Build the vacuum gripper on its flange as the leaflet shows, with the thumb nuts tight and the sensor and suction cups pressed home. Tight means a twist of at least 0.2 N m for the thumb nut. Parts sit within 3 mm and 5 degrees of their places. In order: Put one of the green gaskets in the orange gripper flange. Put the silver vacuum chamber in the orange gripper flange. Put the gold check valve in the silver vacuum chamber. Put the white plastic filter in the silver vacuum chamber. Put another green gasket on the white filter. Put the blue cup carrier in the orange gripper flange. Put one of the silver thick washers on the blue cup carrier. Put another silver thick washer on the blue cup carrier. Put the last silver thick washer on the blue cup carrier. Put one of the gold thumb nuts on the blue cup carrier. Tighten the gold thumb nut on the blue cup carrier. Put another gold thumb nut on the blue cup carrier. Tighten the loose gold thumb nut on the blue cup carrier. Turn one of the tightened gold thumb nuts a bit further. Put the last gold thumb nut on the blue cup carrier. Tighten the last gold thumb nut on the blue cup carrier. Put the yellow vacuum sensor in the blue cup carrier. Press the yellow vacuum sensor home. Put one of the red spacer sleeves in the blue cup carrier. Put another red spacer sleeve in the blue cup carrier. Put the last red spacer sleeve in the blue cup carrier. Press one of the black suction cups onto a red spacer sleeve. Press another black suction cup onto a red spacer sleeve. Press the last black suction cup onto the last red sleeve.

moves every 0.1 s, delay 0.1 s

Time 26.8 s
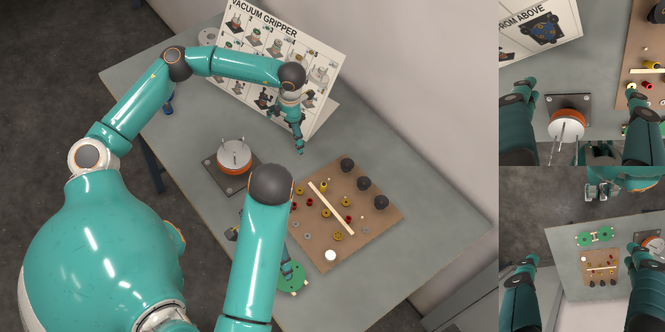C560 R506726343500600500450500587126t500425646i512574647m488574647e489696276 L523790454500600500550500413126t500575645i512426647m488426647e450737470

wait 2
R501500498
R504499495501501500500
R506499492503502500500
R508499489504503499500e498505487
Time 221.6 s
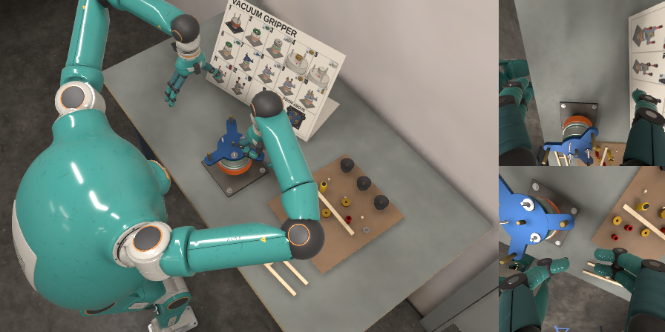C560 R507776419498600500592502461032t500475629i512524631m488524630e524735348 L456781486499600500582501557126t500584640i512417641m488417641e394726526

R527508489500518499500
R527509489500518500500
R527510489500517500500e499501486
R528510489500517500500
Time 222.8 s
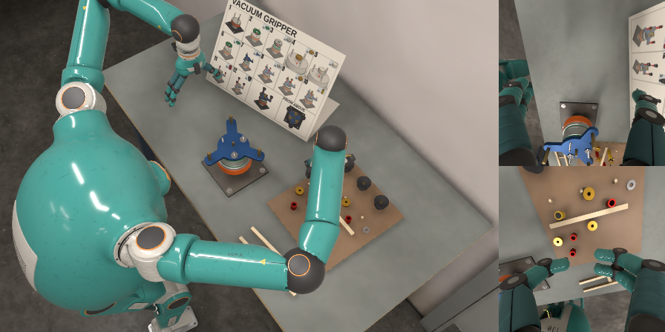C560 R543788404498600500536500407032t500475629i512524631m488524630e524740333 L456781486499600500582501557126t500584640i512417641m488417641e394727526

R529510489500517500500
R528510489500517500500
R528509489500518499500
R528509489500518499500
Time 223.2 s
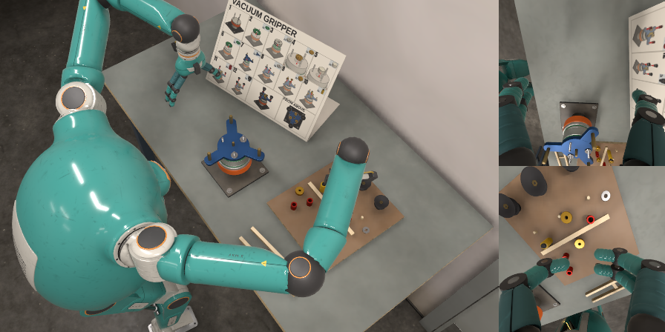C560 R556793399498600500510500401032t500475629i512524631m488524630e524742332 L456781486499600500582501557126t500584640i512417641m488417641e394727526

R528510489500518500500
R525510490500517500500
R523510491500517499500e500501506
R522516492499514499500 Le499497500
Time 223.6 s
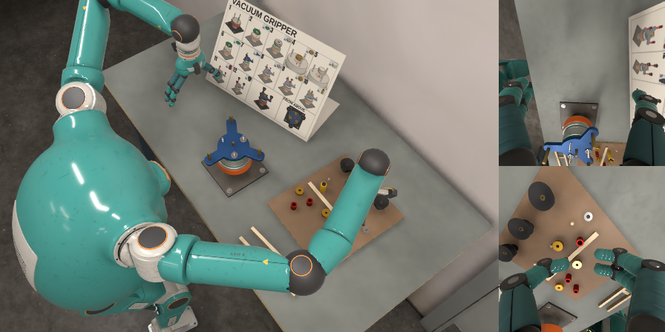C560 R566796395498600500486500401032t500475629i512524631m488524630e525745334 L456781486499600500582501557126t500584640i512417641m488417641e394727526

R521523492500511499500
R515538492499508501500
R512531495500507499500
R506531496500505499500
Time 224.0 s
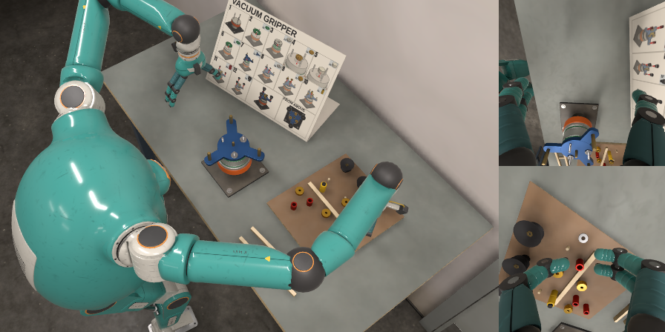C560 R576806391499600500466500406032t500475629i512524631m488524630e525749337 L456781486499600500582501557126t500584640i512417641m488417641e394726526

R504523497
R503511499500501500500
R501504500
hold
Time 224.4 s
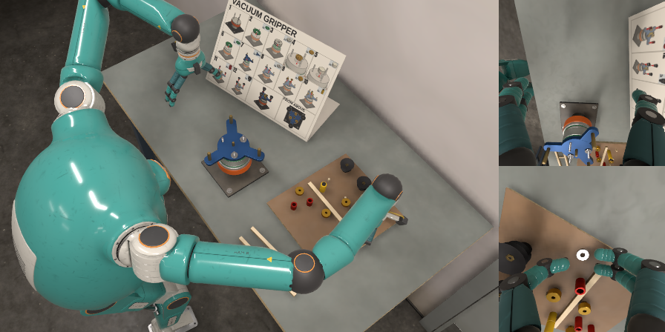C560 R578817390499600500461500408032t500475629i512524631m488524630e526754337 L456781486499600500582501557126t500584640i512417641m488417641e394726526

hold
R500503499500500499500
R500507498
R500508498
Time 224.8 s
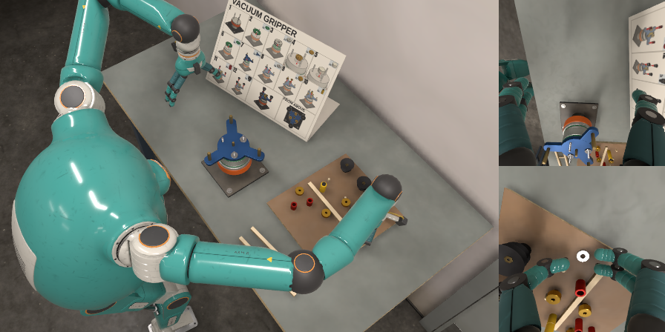C560 R578818390500600500461500408032t500475629i512524631m488524630e526754337 L456781486499600500582501557126t500584640i512417641m488417641e394726526

R501506499
R501504500
hold
hold
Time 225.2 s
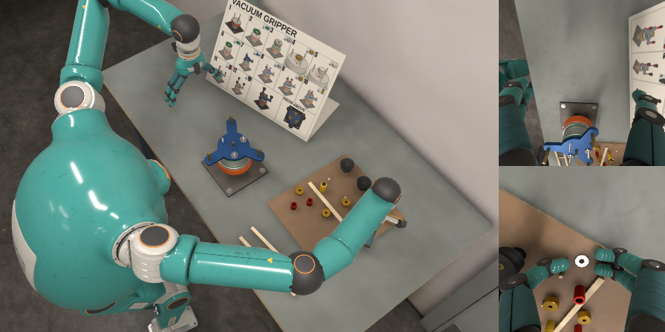C560 R579820389500600500461500408032t500475629i512524631m488524630e526755337 L456781486499600500582501557126t500584640i512417641m488417641e394726526

Rt500506500i500496500m500496500
Rt500507500i500495500m500495500
Ri500495500
Ri500495500m500495500
Ri500495500m500495500
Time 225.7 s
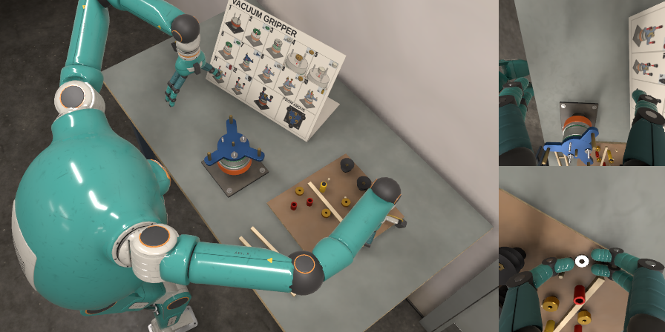C560 R579820389500600500461500408021t500481629i512520631m488519630e526755337 L456781486499600500582501557126t500584640i512417641m488417641e394726526

Rt500501500i500495500m500495500
Rt500502500i500495500m500495500
Rt500503500i500495500m500495500
Rt500504500i500495500m500495500
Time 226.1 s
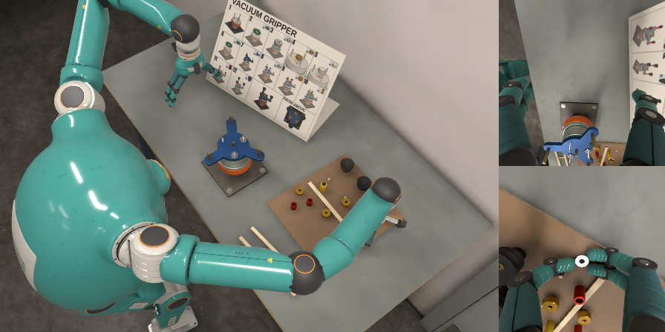C560 R579820389500600500461500408014t500483629i512514631m488514630e526755337 L456781486499600500582501557126t500584640i512417641m488417641e394726526

Rt500501500i500495500m500499500
Rt500500499i500499499m500499499
Rt500502498i500498498m500497498
Rt500503498
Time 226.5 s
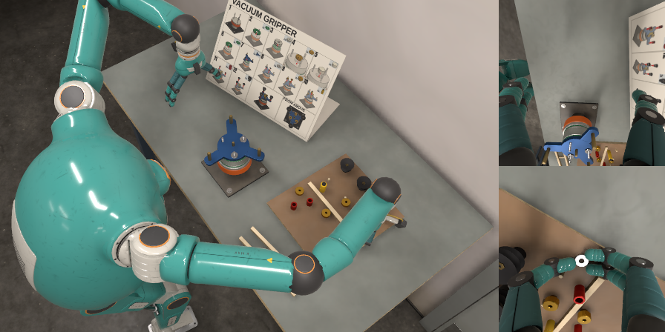C560 R579820389500600500461500408012t500483629i512512631m488512631e526755337 L456781486499600500582501557126t500584640i512417641m488417641e394726526

Rt500504499i500497499
Rt500503499
Ri500498499
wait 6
R500497500
R500493500
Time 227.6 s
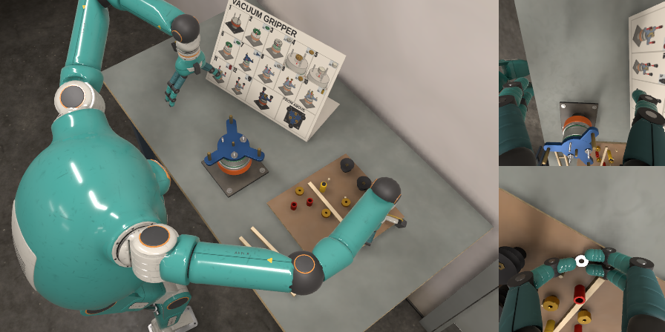C560 R579820389500600500461500408011t500484629i512512631m488512631e526755337 L456781486499600500582501557126t500584640i512417641m488417641e394726526

R500490501i500497499
R500490500
R500490500
R500491500
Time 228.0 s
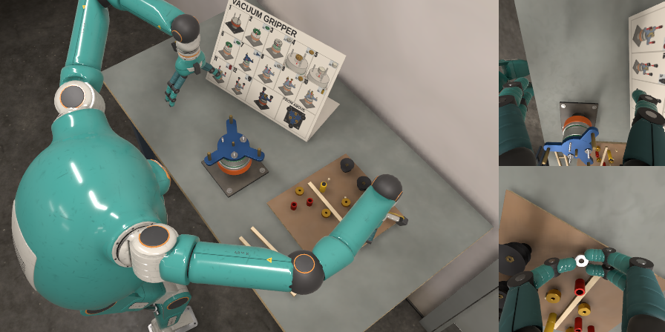C560 R578816389500600500461500408011t500484629i512512631m488512631e526754337 L456781486499600500582501557126t500584640i512417641m488417641e394726526

R500494500
Ri500497498m500496498
hold
hold
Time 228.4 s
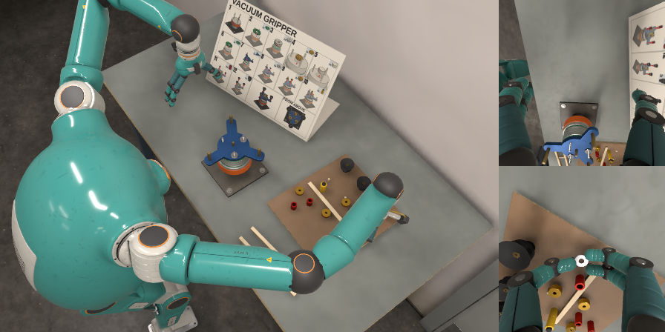C560 R578814389500600500461500408011t500484629i512512631m488512631e525752337 L456781486499600500582501557126t500584640i512417641m488417641e394726526

R498489501
R495477503500501500500
R492466505
R487462507e498479498
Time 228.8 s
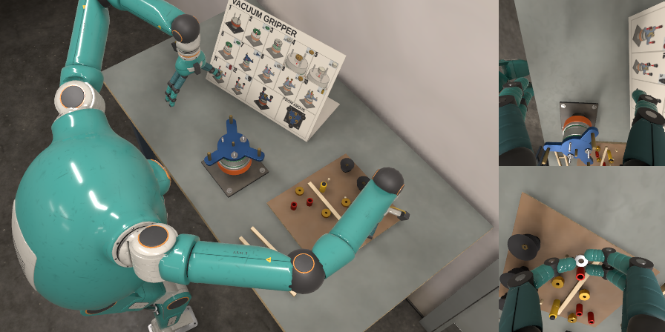C560 R577807390500600500461500408011t500484630i512511631m488512631e525750336 L456781486499600500582501557126t500584640i512417641m488417641e394726526

R479466512
R470474516
R465481520500501500500
R463485521
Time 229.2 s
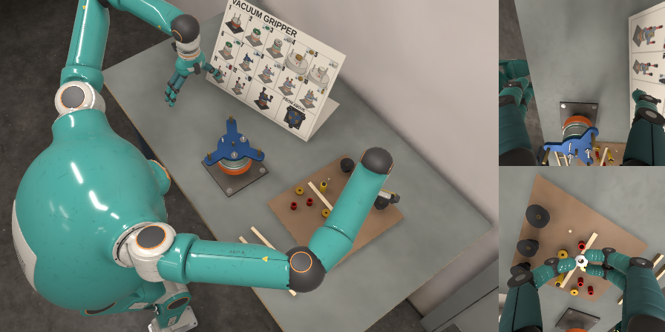C560 R567794396500600500460500408011t500484630i512511631m488512631e524743335 L456781486499600500582501557126t500584640i512417641m488417641e394727526

R461488522
R461488521
R461488521500501501500
R461488521
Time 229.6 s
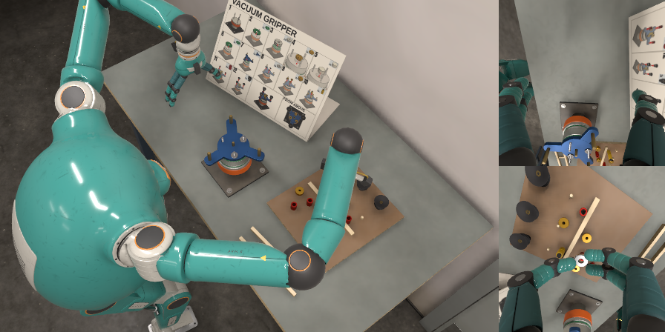C560 R550788405501600500460500409011t500484630i512511631m488512631e524740335 L456781486499600500582501557126t500584640i512417641m488417641e394727526

R461487521
R461488521
R462488522
R462488523500501501500
